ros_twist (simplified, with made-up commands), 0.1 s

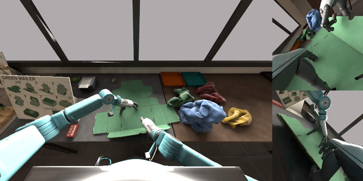R 305 -51 897, 18 9 -98, 89 41 20, 28, tips 17 17 107, 16 76 107, 6 44 74. L 438 54 866, 1 -1 -100, -32 95 -2, 96, tips 15 12 123, 21 -105 124, 4 -107 125. Base. Head 0 49. Camera 118 0 1452, 66 0 -75, 0 -100 0

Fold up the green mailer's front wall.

right_twist: {linear: {x: 0.056, y: -0.003, z: 0.023}, angular: {x: -0.05, y: 0.10, z: -0.20}}
right_gripper: {position: 0.027}
right_thumb: {thumb_x: 0.000, thumb_y: 0.000, thumb_z: 0.000}
right_index: {index_x: 0.000, index_y: 0.000, index_z: 0.000}
right_middle: {middle_x: 0.000, middle_y: 0.000, middle_z: 0.000}
left_twist: {linear: {x: 0.000, y: 0.000, z: 0.000}, angular: {x: 0.00, y: 0.00, z: 0.00}}
left_gripper: {position: 0.096}
left_thumb: {thumb_x: 0.000, thumb_y: 0.000, thumb_z: 0.000}
left_index: {index_x: 0.000, index_y: 0.000, index_z: 0.000}
left_middle: {middle_x: 0.000, middle_y: 0.000, middle_z: 0.000}
cmd_vel: {linear: {x: 0.000, y: 0.000}, angular: {z: 0.00}}
head: {pan: 0.00, tilt: 0.00}
